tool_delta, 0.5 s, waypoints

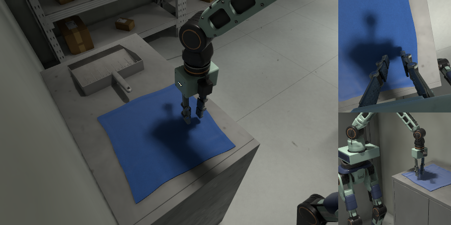R 51 558 444, 0 100 0, 87 0 49, 32. Camera 1508, -3 78 63, 100 4 0

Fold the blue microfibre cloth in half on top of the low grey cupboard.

R419327468500500500500
